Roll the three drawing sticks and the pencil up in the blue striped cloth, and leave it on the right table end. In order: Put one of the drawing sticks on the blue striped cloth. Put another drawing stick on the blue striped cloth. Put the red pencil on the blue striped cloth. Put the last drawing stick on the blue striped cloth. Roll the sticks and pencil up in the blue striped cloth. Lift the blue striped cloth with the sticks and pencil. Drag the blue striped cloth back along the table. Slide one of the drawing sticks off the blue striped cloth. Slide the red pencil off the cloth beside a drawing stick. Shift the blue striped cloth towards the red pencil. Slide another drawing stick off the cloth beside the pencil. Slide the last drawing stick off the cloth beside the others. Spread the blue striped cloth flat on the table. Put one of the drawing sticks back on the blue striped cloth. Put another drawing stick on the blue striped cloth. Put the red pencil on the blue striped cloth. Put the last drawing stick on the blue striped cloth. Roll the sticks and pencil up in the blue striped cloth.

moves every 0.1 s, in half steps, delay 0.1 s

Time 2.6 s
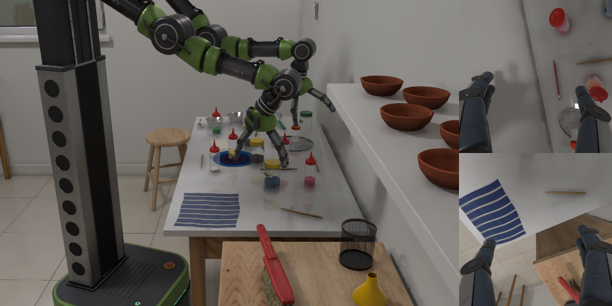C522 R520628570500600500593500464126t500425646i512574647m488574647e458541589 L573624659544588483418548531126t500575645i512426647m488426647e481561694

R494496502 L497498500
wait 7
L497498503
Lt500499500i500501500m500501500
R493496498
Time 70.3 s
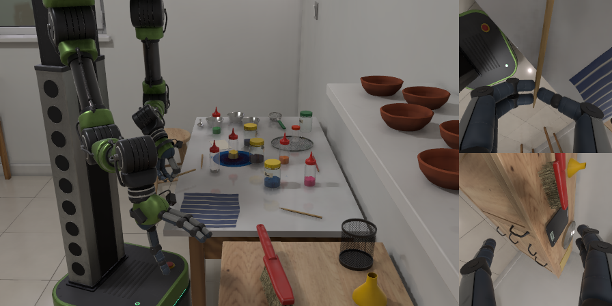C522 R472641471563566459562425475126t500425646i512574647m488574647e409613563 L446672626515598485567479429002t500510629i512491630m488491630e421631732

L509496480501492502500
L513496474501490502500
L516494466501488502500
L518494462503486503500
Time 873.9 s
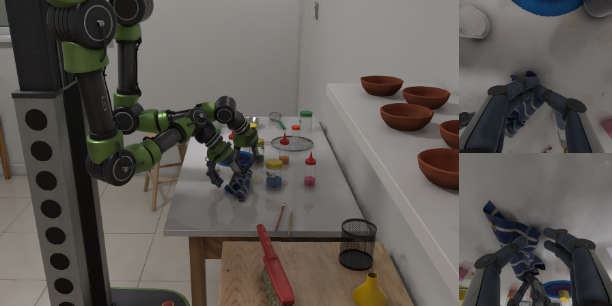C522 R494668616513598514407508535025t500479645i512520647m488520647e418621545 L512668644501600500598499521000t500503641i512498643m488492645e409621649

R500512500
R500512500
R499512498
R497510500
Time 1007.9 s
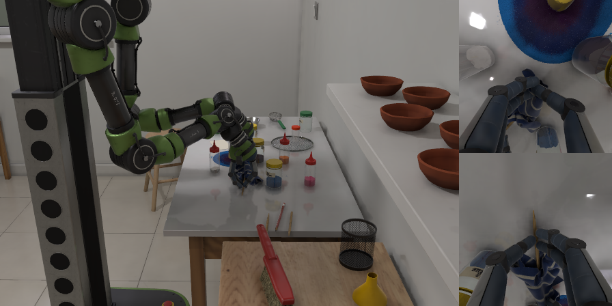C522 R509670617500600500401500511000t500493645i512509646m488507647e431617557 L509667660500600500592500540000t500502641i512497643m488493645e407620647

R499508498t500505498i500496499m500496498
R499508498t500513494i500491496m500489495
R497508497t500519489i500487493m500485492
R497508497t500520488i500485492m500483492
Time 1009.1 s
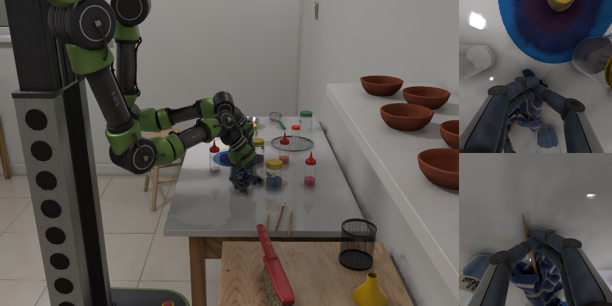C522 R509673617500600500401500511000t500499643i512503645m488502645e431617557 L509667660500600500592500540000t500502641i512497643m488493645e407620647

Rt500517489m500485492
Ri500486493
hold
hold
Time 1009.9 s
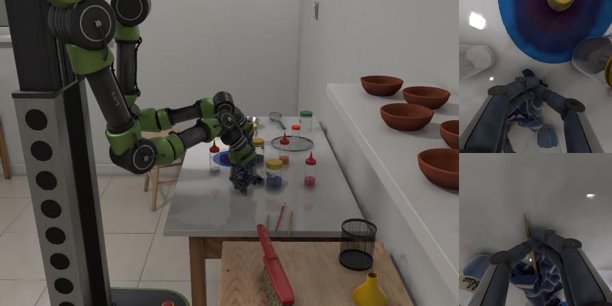C522 R509673617500600500401500511000t500500643i512503645m488502645e431617557 L509667660500600500592500540000t500502641i512497643m488493645e407620647

R499510498
R497514497
R497516497
R497514497
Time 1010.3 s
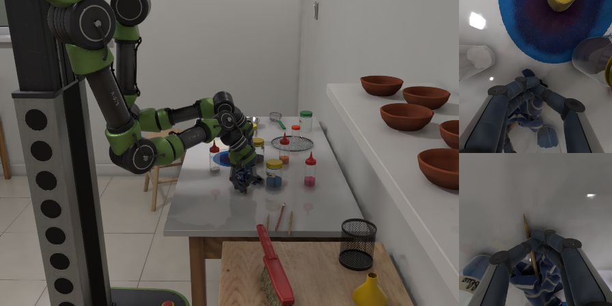C522 R509674617500600500401500511000t500500642i512503645m488501645e431617557 L509667660500600500592500540000t500502641i512497643m488493645e407620647

R499512498
hold
hold
Rt500516490
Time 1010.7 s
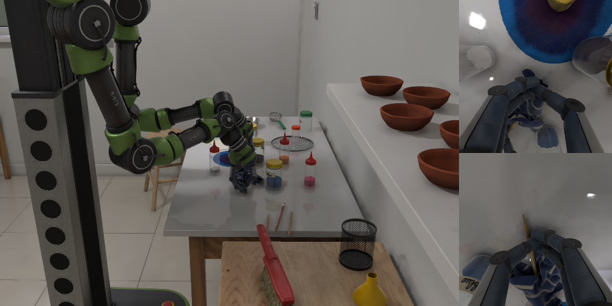C522 R508674617500600500401500511000t500500642i512502644m488501644e431617557 L509667660500600500592500540000t500502641i512497643m488493645e407620647

hold
R500500500t500514492i500489495m500488494
R499500498
R497498497t500516491i500487494m500486494
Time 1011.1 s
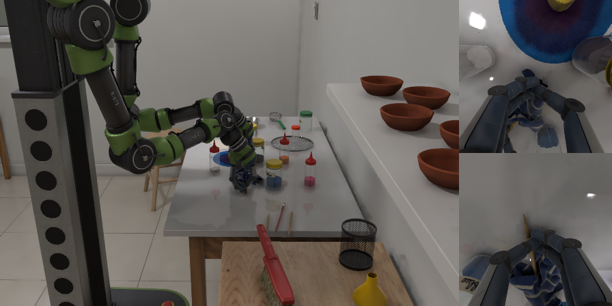C522 R509674617500600500401500511000t500500642i512502644m488501644e431617557 L509667660500600500592500540000t500502641i512497643m488493645e407620647

R497494497t500516490m500485493
R497488497
Rt500515491i500488494m500486493
Rm500487493
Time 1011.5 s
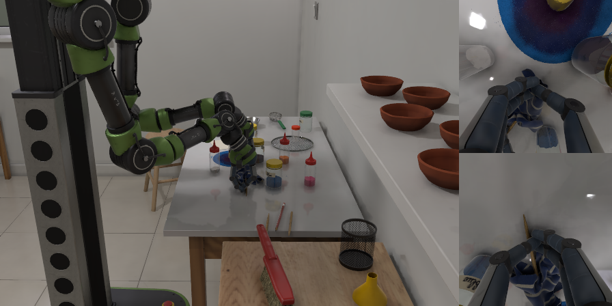C522 R509673617500600500401500511000t500500643i512503645m488501645e431618557 L509667660500600500592500540000t500502641i512497643m488493645e407621647

hold
hold
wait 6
R502496499500498500500t500513492i500489494m500488493
R504494499500496500500t500505497i500495498m500495497
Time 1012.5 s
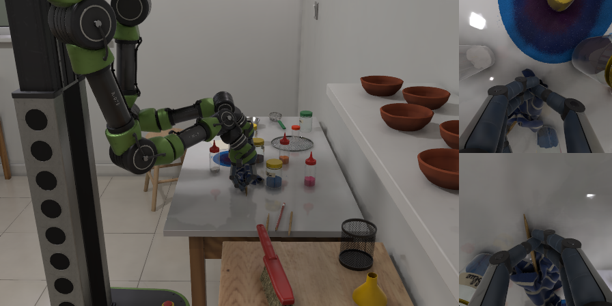C522 R509672617500600500401500511000t500500643i512503645m488502645e431618557 L509667660500600500592500540000t500502641i512497643m488493645e407620647

R510490500500494500500t500491501i500506500m500507500
R510490500500492500500t500491502i500506501m500507501
R511488501500492500500t500486502i500511501m500512501
R510490500
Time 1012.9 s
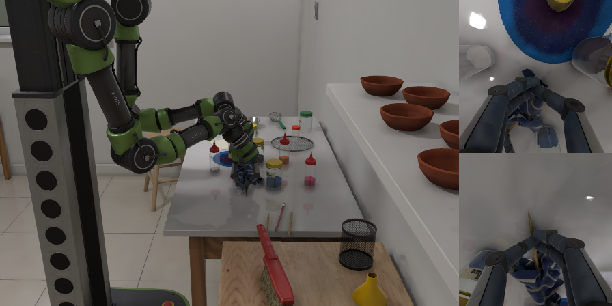C522 R510671617499600500400499507000t500492644i512507645m488507646e432617557 L509667660500600500592500540000t500502641i512497643m488493645e407620647

hold
R502496499500498500500i500503501
hold
hold
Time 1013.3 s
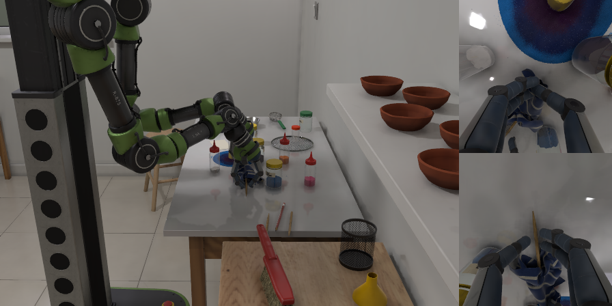C522 R512670617499600499400499505014t500484645i512515646m488515646e433617558 L509667660500600500592500540000t500502641i512497643m488493645e407620647

R499498498
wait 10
R497500497
R496502495
R496504493
R496506493
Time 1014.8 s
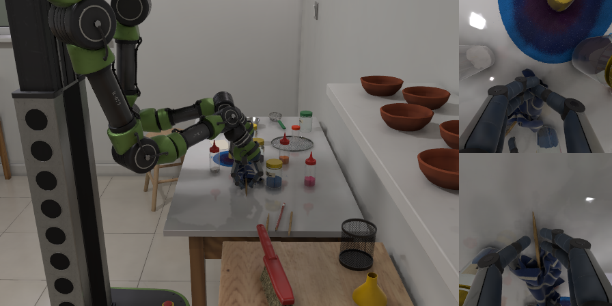C522 R511670617499600500400499505015t500484645i512515647m488515646e432617557 L509667660500600500592500540000t500502641i512497643m488493645e407620647

R496508493
R498508494
R497506497
R499506498
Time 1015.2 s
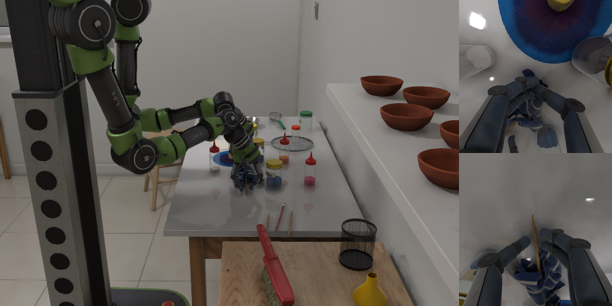C522 R511672616499600500400499505015t500484645i512515647m488515646e432617557 L509667660500600500592500540000t500502641i512497643m488493645e407620647

R499506498
R499508498
R499508498
R497508500
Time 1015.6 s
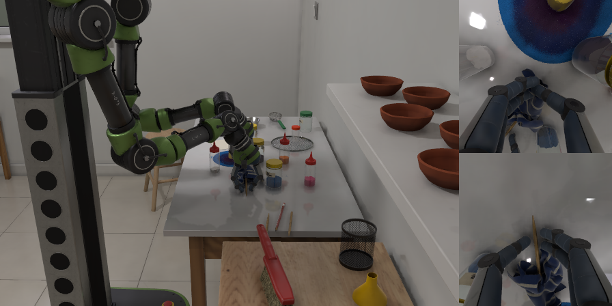C522 R511673616499600500400499505015t500484645i512515647m488515646e432617557 L509667660500600500592500540000t500502641i512497643m488493645e407620647

R499498498
R497498500t500500501
hold
hold
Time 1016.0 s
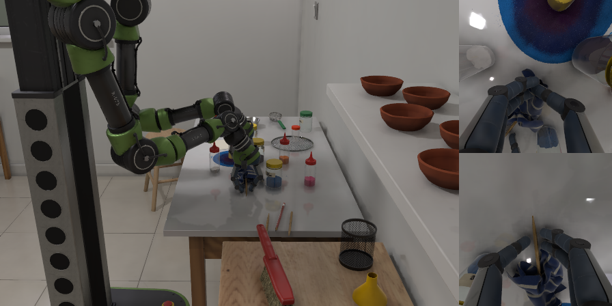C522 R511673616499600500400499505015t500484645i512515647m488515646e432617557 L509667660500600500592500540000t500502641i512497643m488493645e407620647

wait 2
Rt500503500i500498500m500499500
Rt500506500i500494500m500496501
Rm500496501
Rt500506500i500494500m500495500
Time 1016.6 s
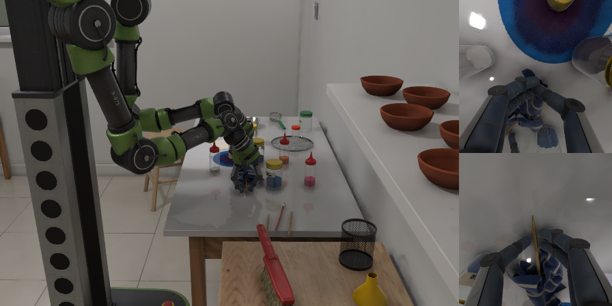C522 R511673616499600500400499505011t500486646i512513647m488514647e432617557 L509667660500600500592500540000t500502641i512497643m488493645e407620647

Rt500506500i500494500m500493500
Rt500506500i500494500m500494500
R499502498t500502499i500498499m500498499
Rt500503498i500497498m500498498
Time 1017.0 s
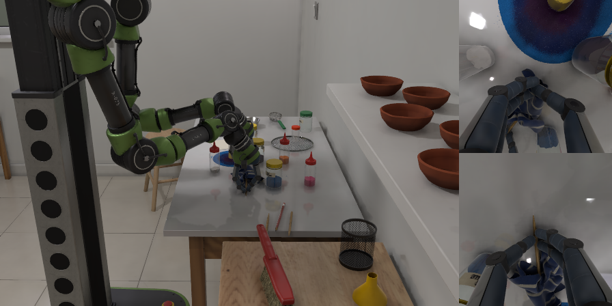C522 R511673616499600500400499505000t500492646i512508648m488509648e432617557 L509667660500600500592500540000t500502641i512497643m488493645e407620647

Ri500498498
hold
hold
hold
